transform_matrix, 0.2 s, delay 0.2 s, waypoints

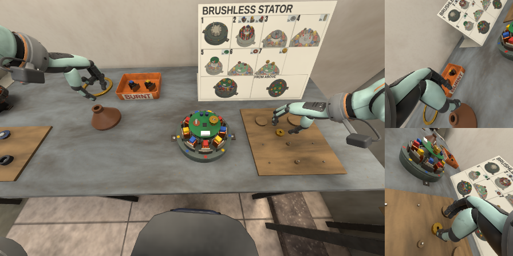R 450 -259 894, 0 1 -100, 69 72 1, 35, tips 12 16 104, 20 63 105, 5 63 105. L 465 272 1002, 0 0 -100, -96 26 0, 16, tips 13 -19 104, 13 -59 105, 6 -36 62. Base. Head 3 41. Camera 214 4 1230, 54 4 -84, 6 -100 -2
right matrix: -0.721 0.693 0.001 0.450 0.693 0.721 0.012 -0.259 0.008 0.009 -1.000 0.894; gripper: 0.035; thumb: 0.012 0.016 0.104; index: 0.020 0.063 0.105; middle: 0.005 0.063 0.105
left matrix: -0.263 -0.965 -0.001 0.465 -0.965 0.263 0.000 0.272 0.000 0.001 -1.000 1.002; gripper: 0.016; thumb: 0.013 -0.019 0.104; index: 0.013 -0.059 0.105; middle: 0.006 -0.036 0.062
base: 0.000 0.000 0.000
head: 0.059 0.721

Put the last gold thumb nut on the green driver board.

right matrix: -0.751 0.660 -0.002 0.447 0.660 0.751 0.003 -0.266 0.003 0.001 -1.000 0.882; gripper: 0.036; thumb: 0.012 0.015 0.105; index: 0.021 0.063 0.105; middle: 0.005 0.064 0.105
left matrix: -0.262 -0.965 -0.001 0.466 -0.965 0.262 0.000 0.272 0.000 0.001 -1.000 1.002; thumb: 0.014 -0.019 0.104; middle: 0.005 -0.037 0.062
head: 0.059 0.722
